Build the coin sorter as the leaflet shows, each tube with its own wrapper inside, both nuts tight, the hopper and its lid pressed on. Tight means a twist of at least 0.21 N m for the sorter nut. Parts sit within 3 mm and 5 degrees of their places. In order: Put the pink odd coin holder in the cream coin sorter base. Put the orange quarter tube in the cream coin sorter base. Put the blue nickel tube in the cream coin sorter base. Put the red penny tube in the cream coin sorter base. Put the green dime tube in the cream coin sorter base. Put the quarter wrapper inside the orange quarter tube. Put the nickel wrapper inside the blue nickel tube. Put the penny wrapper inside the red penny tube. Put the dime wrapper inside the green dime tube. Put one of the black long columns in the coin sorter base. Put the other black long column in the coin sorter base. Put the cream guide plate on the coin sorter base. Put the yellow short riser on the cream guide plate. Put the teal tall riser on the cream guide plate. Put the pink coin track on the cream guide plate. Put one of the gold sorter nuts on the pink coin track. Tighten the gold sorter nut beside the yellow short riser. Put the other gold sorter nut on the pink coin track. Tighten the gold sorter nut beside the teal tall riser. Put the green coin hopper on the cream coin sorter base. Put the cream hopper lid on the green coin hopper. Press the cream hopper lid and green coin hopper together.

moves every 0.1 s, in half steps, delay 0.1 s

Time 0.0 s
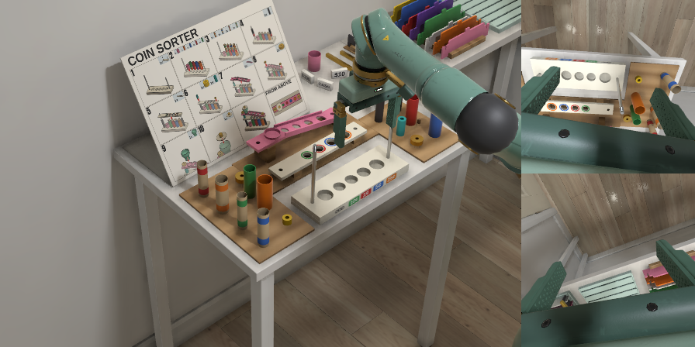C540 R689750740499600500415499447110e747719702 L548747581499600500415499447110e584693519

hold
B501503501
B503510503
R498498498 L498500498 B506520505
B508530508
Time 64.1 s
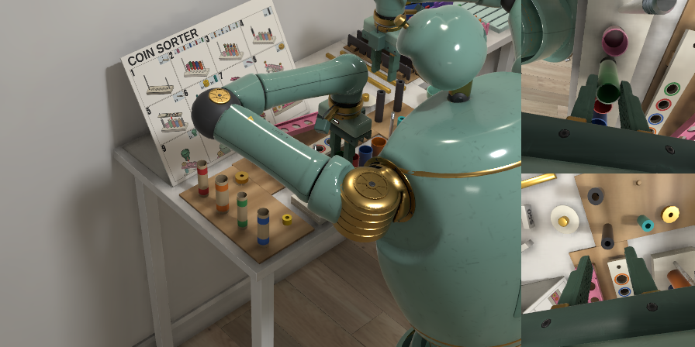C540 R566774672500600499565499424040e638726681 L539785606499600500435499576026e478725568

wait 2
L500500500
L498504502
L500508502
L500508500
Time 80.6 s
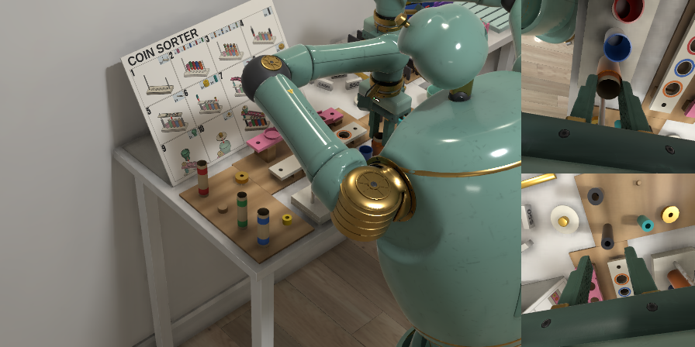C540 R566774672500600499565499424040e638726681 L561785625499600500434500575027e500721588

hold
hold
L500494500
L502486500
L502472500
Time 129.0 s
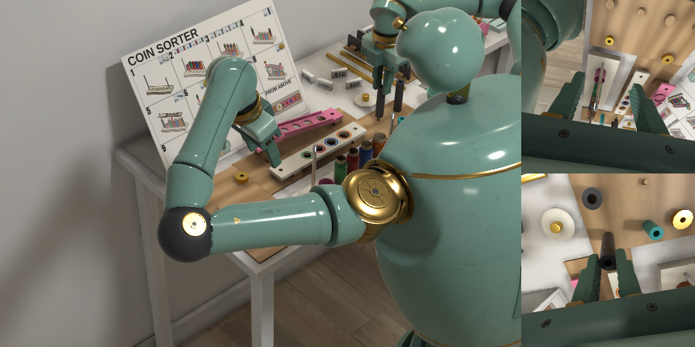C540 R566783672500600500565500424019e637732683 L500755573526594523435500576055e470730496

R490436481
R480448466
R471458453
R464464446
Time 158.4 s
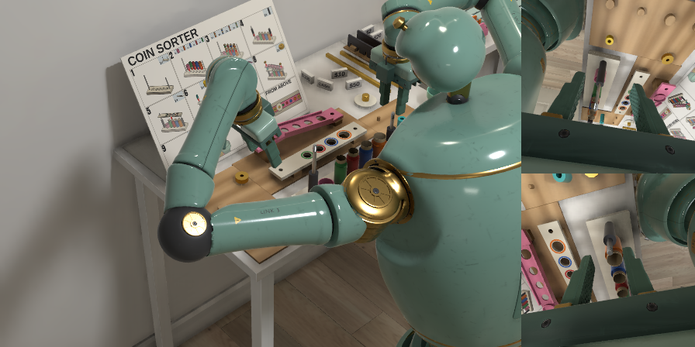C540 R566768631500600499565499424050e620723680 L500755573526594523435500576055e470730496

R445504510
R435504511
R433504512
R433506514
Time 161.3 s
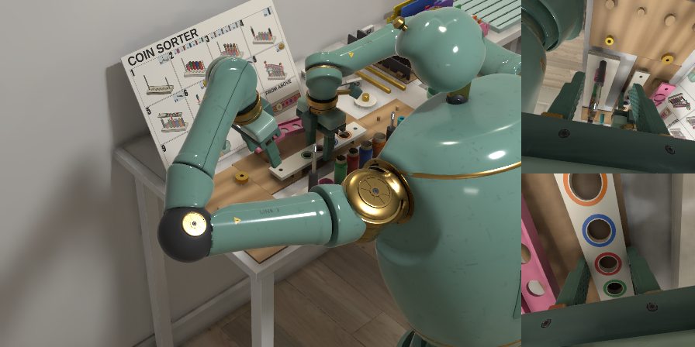C540 R529805638500600500565500424044e593743672 L500755573526594523435500576055e470730496

hold
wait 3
R502490500
R502480500
R500462498
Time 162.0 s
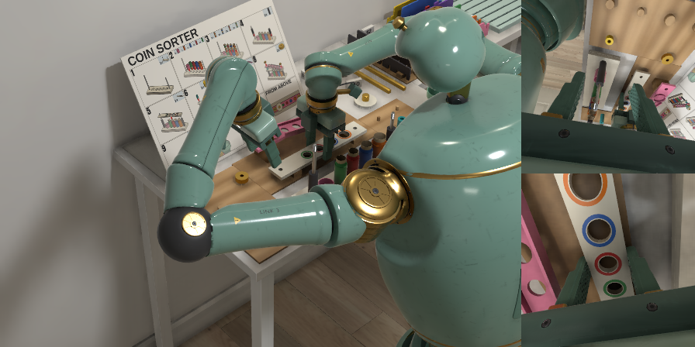C540 R529804638500600499565500424043e593742672 L500755573526594523435500576055e470730496

R500448498
R502440498
R504436496
R507438491
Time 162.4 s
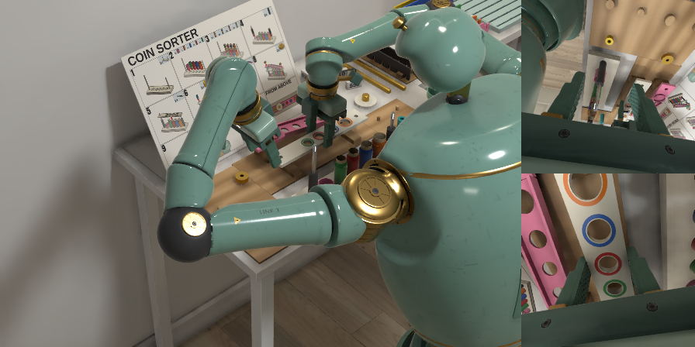C540 R529796638500600500565500424043e593736672 L500755573526594523435500576055e470730496

R509440487
R510440483
R512440481
R512440483
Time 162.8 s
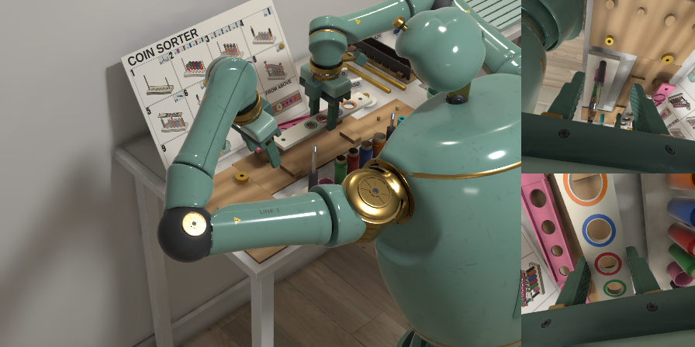C540 R531781636500600500565500424043e594728671 L500755573526594523435500576055e470730496

R512442481
R512446479
R515450474502500498500
R520460466
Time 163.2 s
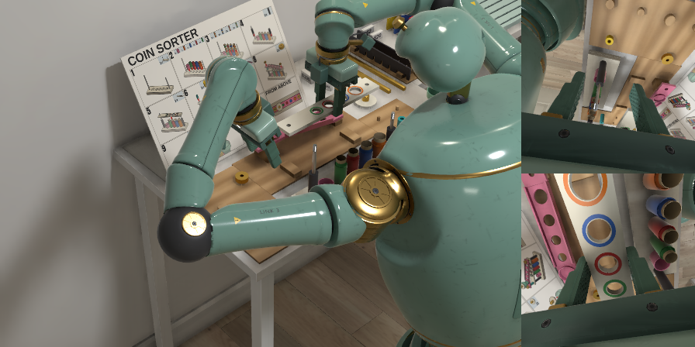C540 R533769632500600500565500424043e594721669 L500755573526594523435500576055e470730496

R527470457500500500500
R531480452
R533486450
R533496452
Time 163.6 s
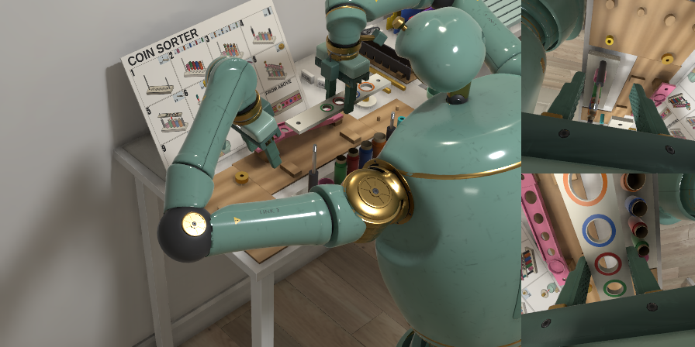C540 R538761623500600500565500424043e594716668 L500755573526594523435500576055e470730496

R533502456
R526504467
R516504478
R507502489
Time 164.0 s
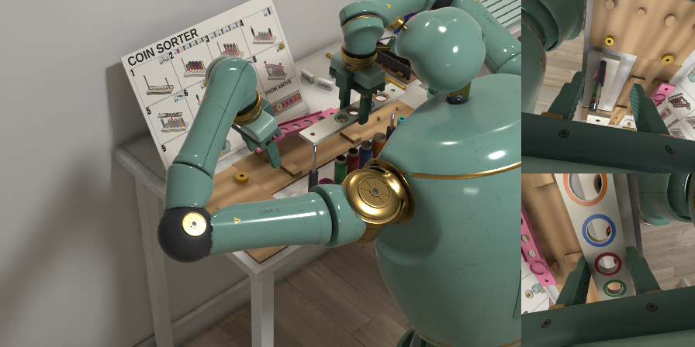C540 R545761614500600501565500424043e592717667 L500755573526594523435500576055e470730496

hold
R502498500
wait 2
R502502500
R502506500
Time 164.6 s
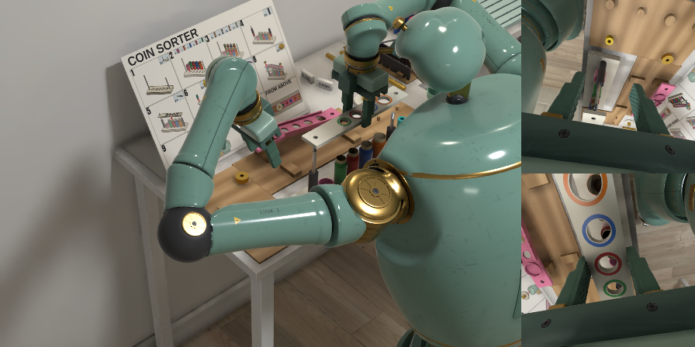C540 R546762612500600500565500424043e592717667 L500755573526594523435500576055e470730496

R502506500
R500506498
R500506498
R502506500
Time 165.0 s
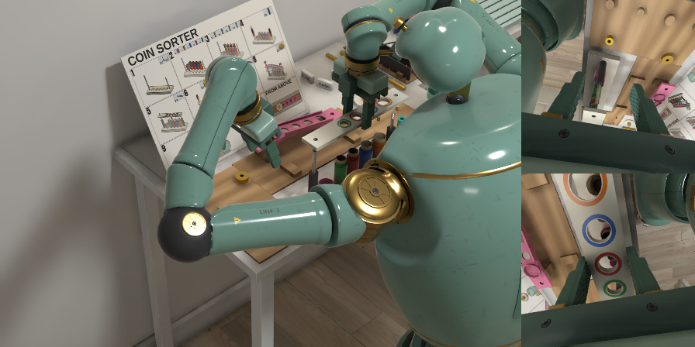C540 R546763612500600500565500424043e592718667 L500755573526594523435500576055e470730496

R502508500
R502508498
R502510498
R500510500
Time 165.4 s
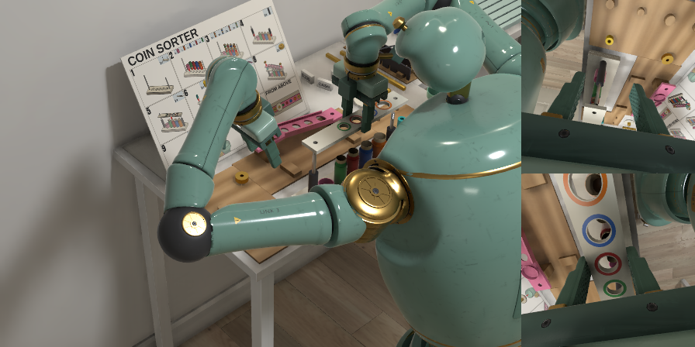C540 R546765612500600500565500424043e592719667 L500755573526594523435500576055e470730496

R500510500
R502510500
R502510500
R500510500
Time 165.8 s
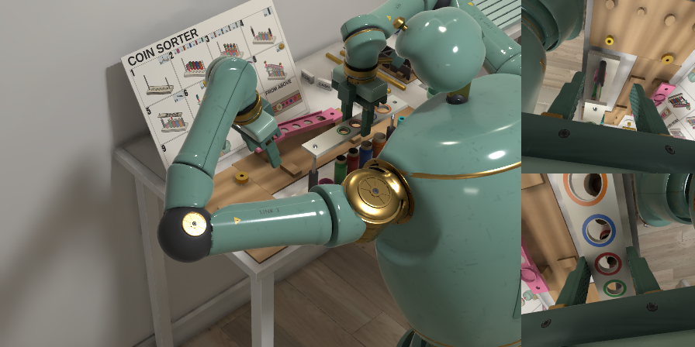C540 R546767612500600500565500424043e591721668 L500755573526594523435500576055e470730496

R502510500
R502508498
R502508500
R502510500
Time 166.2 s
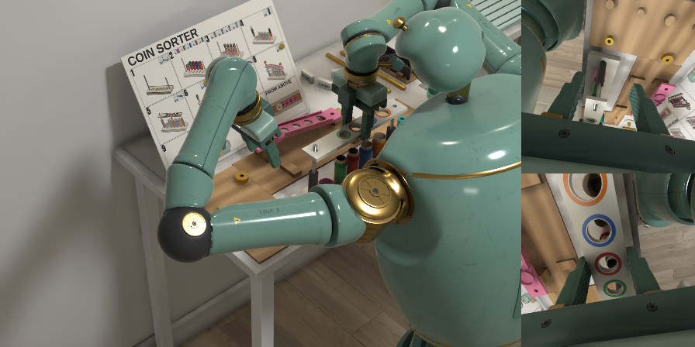C540 R546770612500600500565500424043e591723668 L500755573526594523435500576055e470730496

R500510500
R500510500
R500510500
R502510500
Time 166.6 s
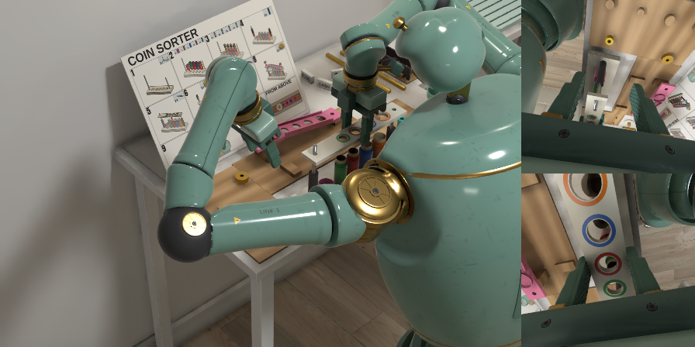C540 R546773612500600500565500424043e591724668 L500755573526594523435500576055e470730496

R502510500
R502510500
R502510498
R502510498
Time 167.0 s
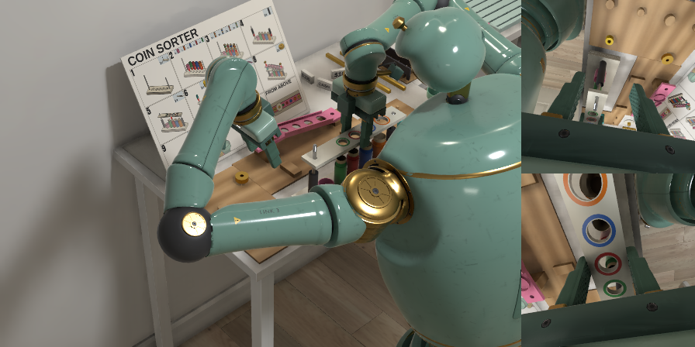C540 R546775612500600500565500424043e591726669 L500755573526594523435500576055e470730496

R500510500
R500510500
R500512500
R500512500
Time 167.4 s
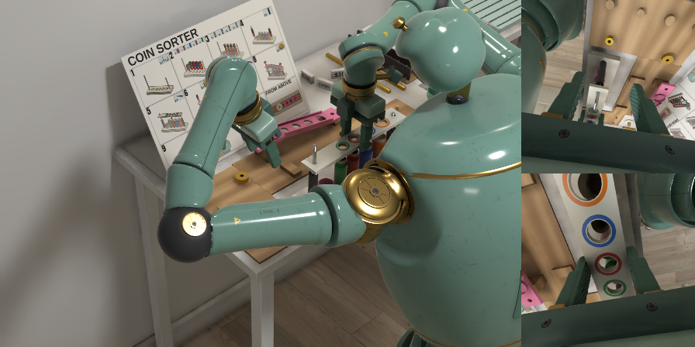C540 R546777612501600501565500424044e590727668 L500755573526594523435500576055e470730496

R502498500500500500500
hold
R502494500
hold
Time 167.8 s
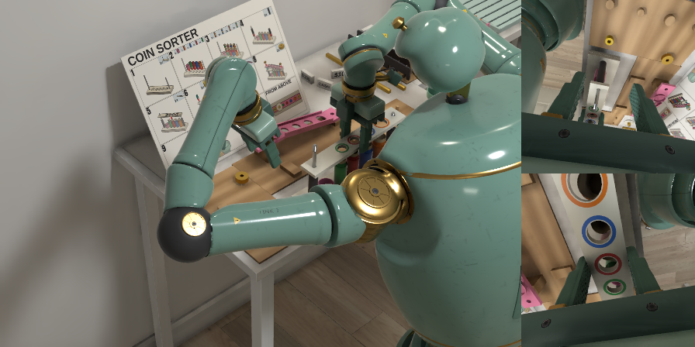C540 R546778612501600501565500424043e590727668 L500755573526594523435500576055e470730496

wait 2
R502498500498500502490
hold
R502500500496500502500
R500502500496500504500
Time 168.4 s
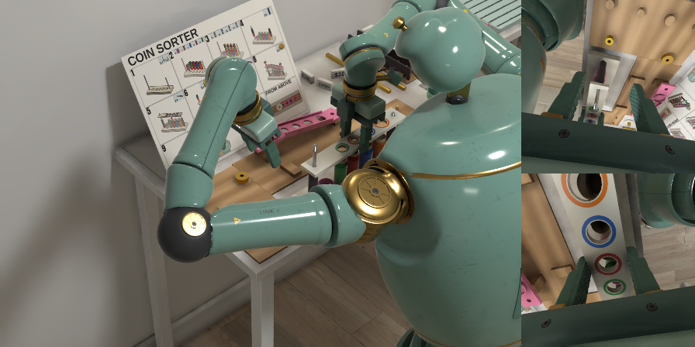C540 R546778612500600500565500424043e590728669 L500755573526594523435500576055e470730496

R502498500500500500500
hold
hold
hold
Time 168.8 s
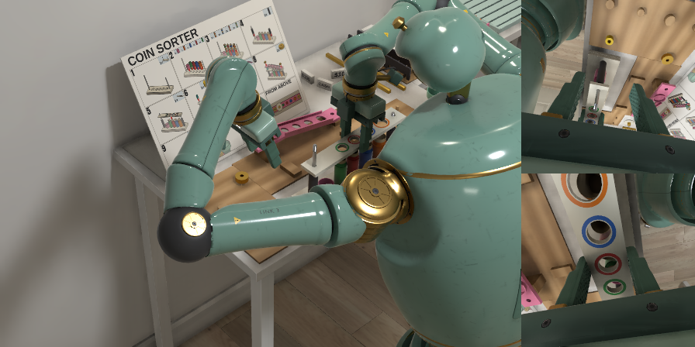C540 R546778612500600499565500424043e591728669 L500755573526594523435500576055e470730496

hold
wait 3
R502496500498500502500
R502494500
R500494500498500504500
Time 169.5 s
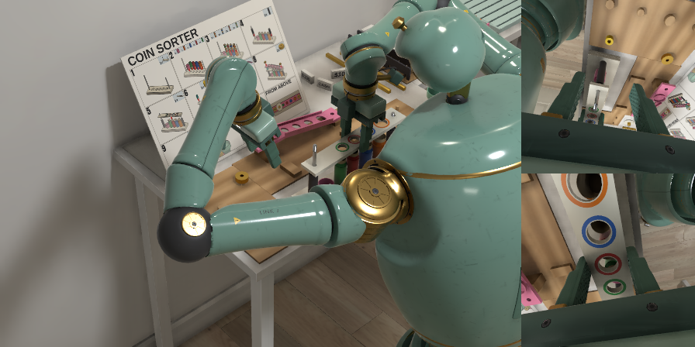C540 R546778612499600499565500424043e591728669 L500755573526594523435500576055e470730496

R500494500496500504500
R502494498496500504500
R502494498496500502500
R500494500496500502500
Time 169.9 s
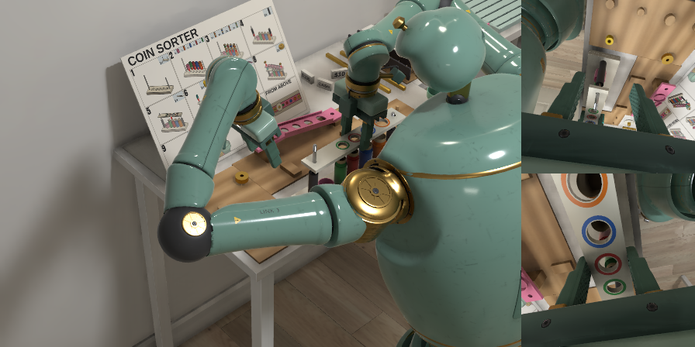C540 R546777612496600496565500424043e592729670 L500755573526594523435500576055e470730496

hold
hold
hold
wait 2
R502498498500500502500
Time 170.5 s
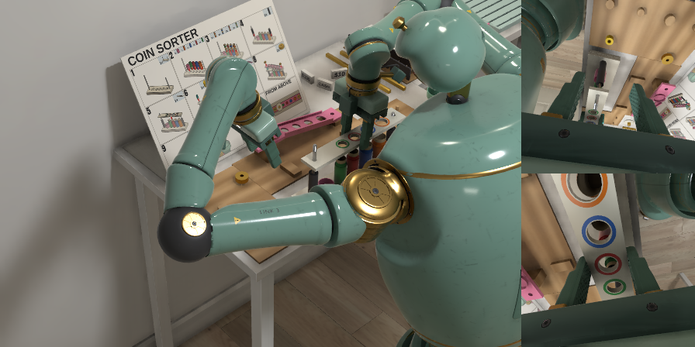C540 R546776612495600495565499424043e593729671 L500755573526594523435500576055e470730496

R502500498
R502504500
R500506500
R500506500
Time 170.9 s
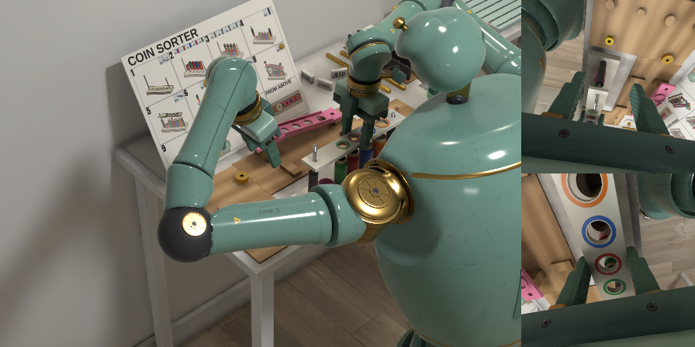C540 R546777612494600495565500424043e593730671 L500755573526594523435500576055e470730496

R502506498
R502508500
R502508500
R502508500
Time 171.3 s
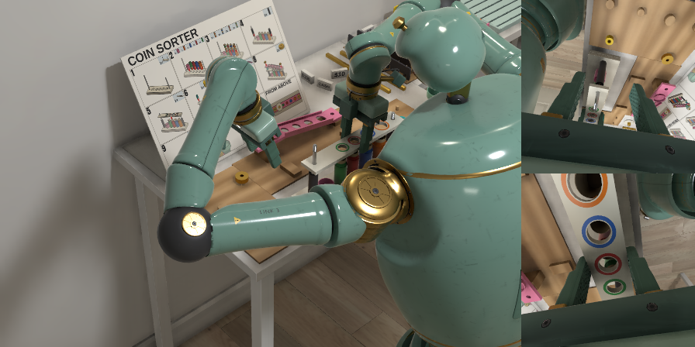C540 R546778612494600495565500424043e593731671 L500755573526594523435500576055e470730496

R502508500
R502508498
R502506498
R500504500
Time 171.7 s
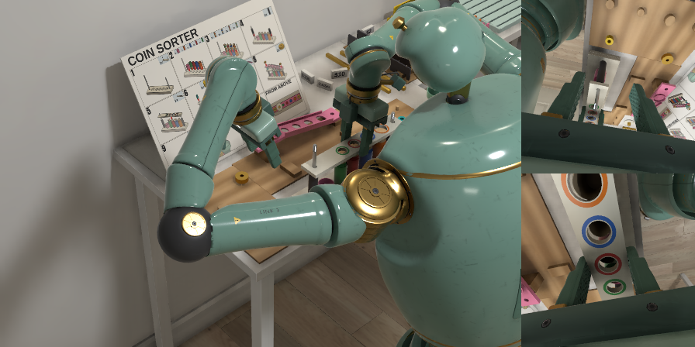C540 R546781612494600495565500424043e593732672 L500755573526594523435500576055e470730496

R500504500
R500504500
R502504500
hold
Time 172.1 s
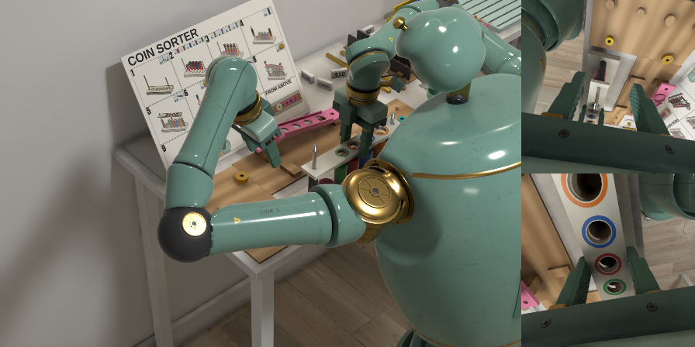C540 R546782612494600495565500424043e593733672 L500755573526594523435500576055e470730496

R500502498
R500502500
R500502500
R502504500
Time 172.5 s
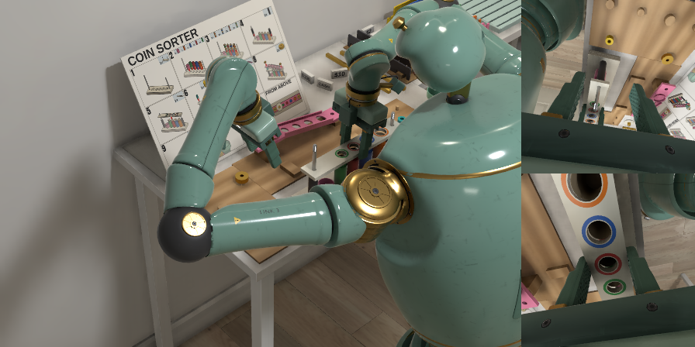C540 R546783612494600495565500424043e593733672 L500755573526594523435500576055e470730496

R502504500
R500498500500500500500
hold
hold
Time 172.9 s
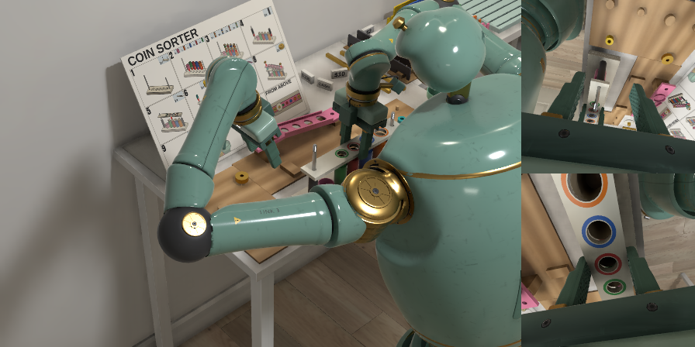C540 R545783612494600494565500424043e593734672 L500755573526594523435500576055e470730496

hold
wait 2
R502500500500500500517
hold
hold
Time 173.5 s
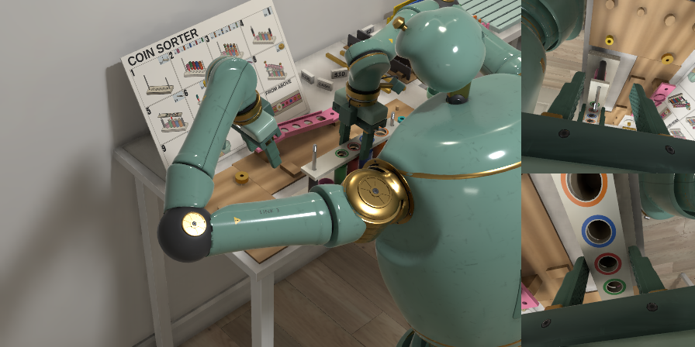C540 R545783612494600495565500424049e593734672 L500755573526594523435500576055e470730496

hold
R502496500
R502488498
R502476500
R502458502502500498500
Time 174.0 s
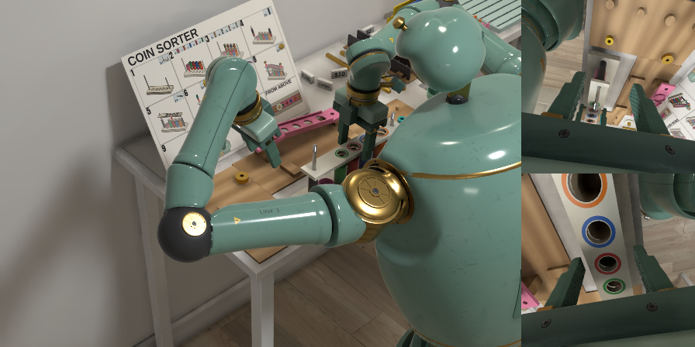C540 R546782612494600495565500424060e593733672 L500755573526594523435500576055e470730496

R507444507
R520446520504500496500
R532454535505500493500
R537462544505500493500
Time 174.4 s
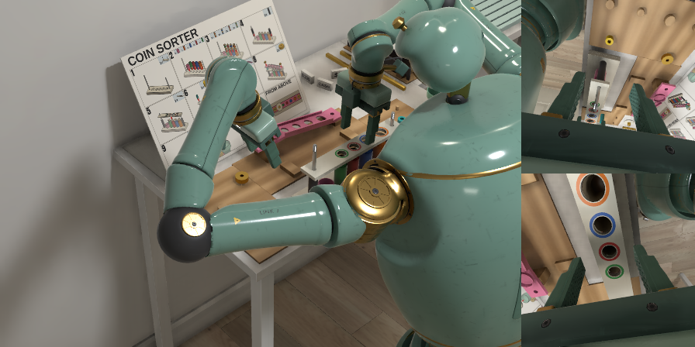C540 R548771614496600496565500424060e596726672 L500755573526594523435500576055e470730496

R540472550505500493500
R542486554
R545498555
R545504557
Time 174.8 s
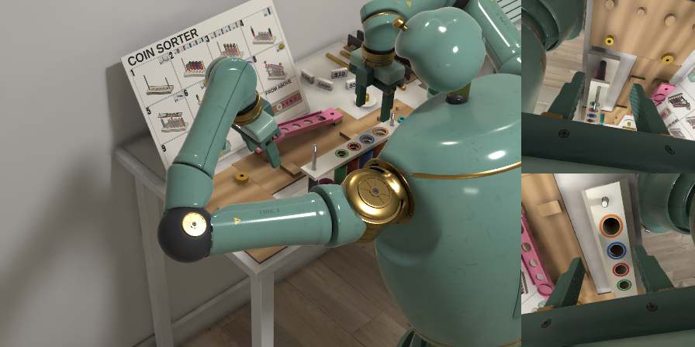C540 R556765625500600499565500424060e608721676 L500755573526594523435500576055e470730496

R545506557
R543506558
R543506556502500498485
R543506556
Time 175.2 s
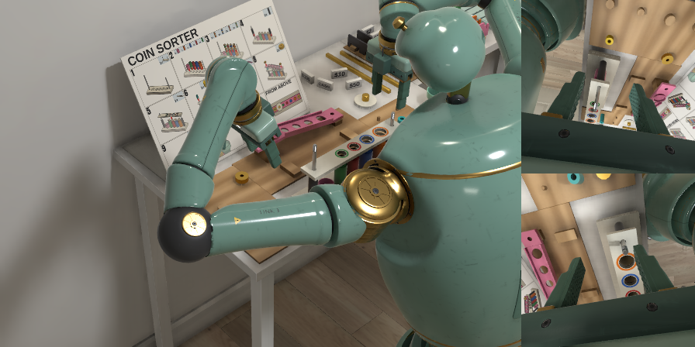C540 R566767638500600499565500424060e624723680 L500755573526594523435500576055e470730496

R543504556
R545506557
R545506557
R543506556
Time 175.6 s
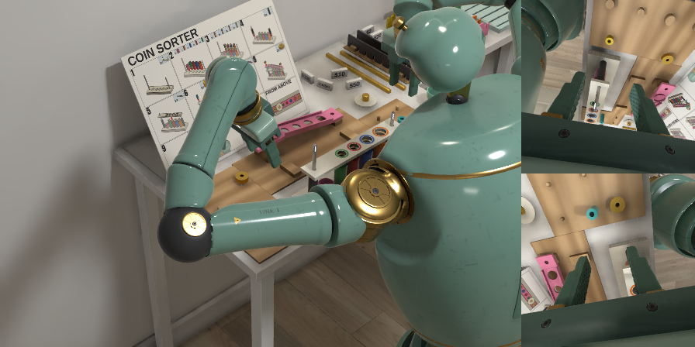C540 R575768650500600499565499424045e640725681 L500755573526594523435500576055e470730496

R543504556
R540504554
R538504550
R528504537
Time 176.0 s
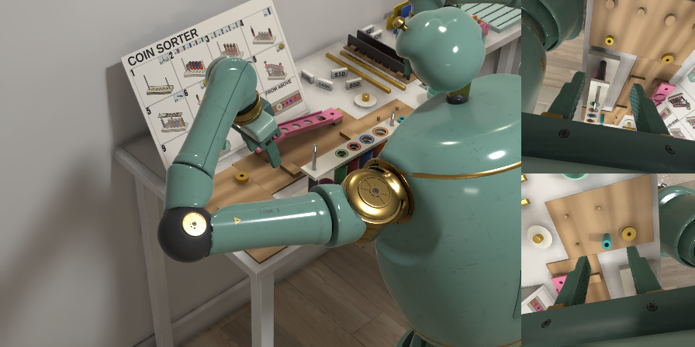C540 R585770663500600499565499424045e654727679 L500755573526594523435500576055e470730496

R517502522
R507500509
hold
hold
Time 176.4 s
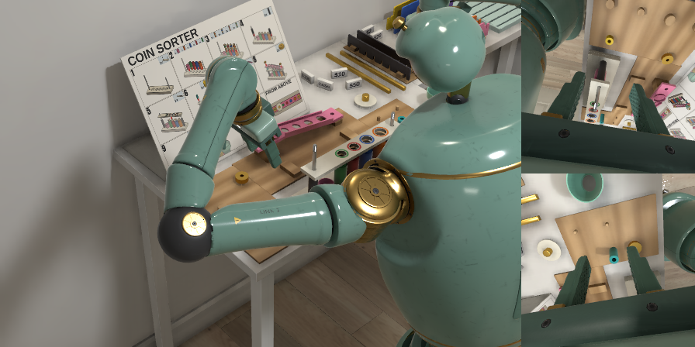C540 R589770668501600500565499424045e659728677 L500755573526594523435500576055e470730496

hold
hold
L504508502500500500497
L507520505498500502496
L511534509
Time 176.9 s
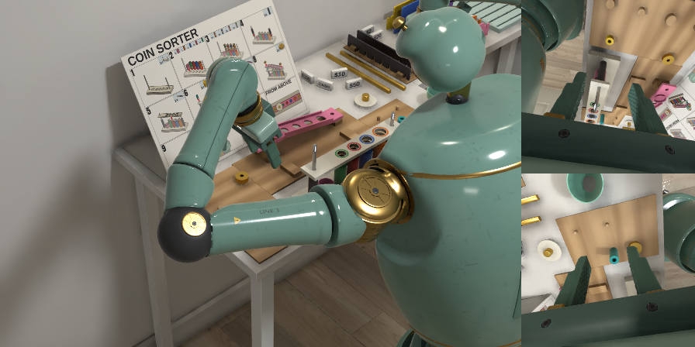C540 R589770668501600500565499424045e659728677 L500755573526594523435500576052e470730496

L517548512496500504497
L520556514496500504500
L520558514496500504497
L520558514496500504500
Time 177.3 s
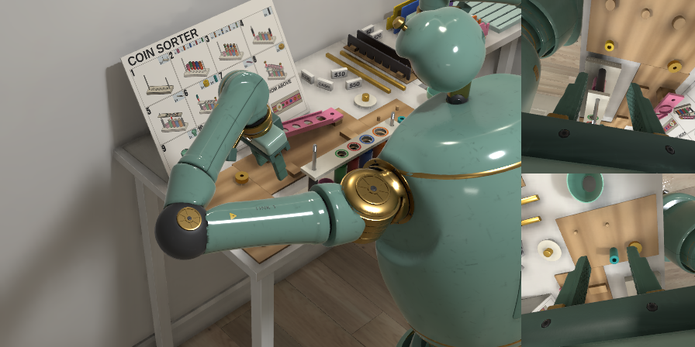C540 R589770668501600500565499424045e659728677 L504765576523595520435500576048e469732500

L520558516498500504497
L518560514498500504500
L515562512498498504497
L515562510
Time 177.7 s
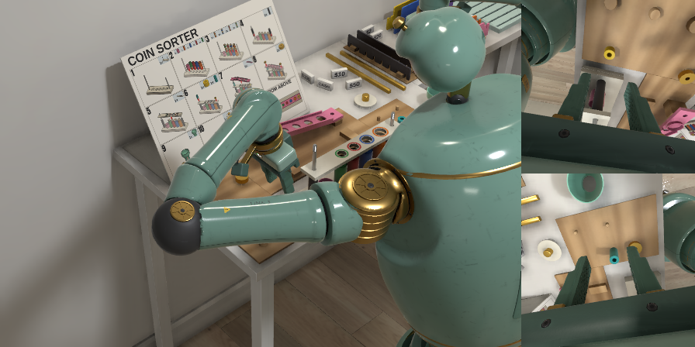C540 R589770668501600500565499424045e659728677 L508779579520596517435500576042e466735505

L513562509
L511560507
L509556505
L506542503
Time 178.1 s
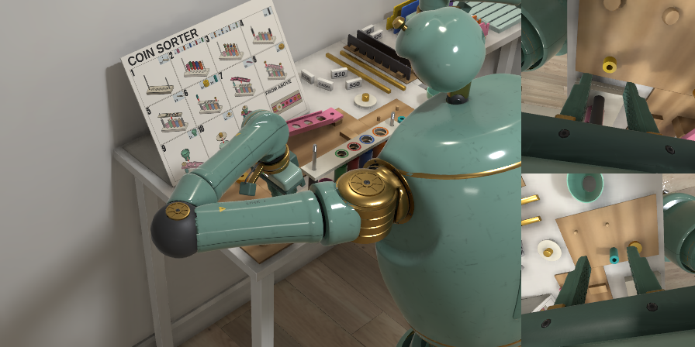C540 R589770668501600500565499424045e659728677 L511794582519597517434500575039e465741509

L504526502e499506506
L502510500
hold
L500498500
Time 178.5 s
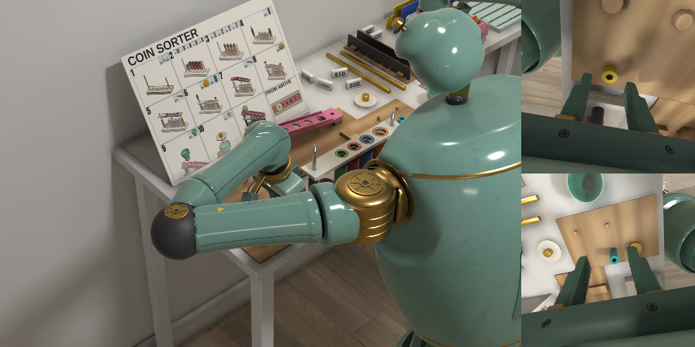C540 R589770669501600500565499424045e659729678 L511799582519597517434499575039e465743511

hold
hold
L502504500
L502506500
L500512498
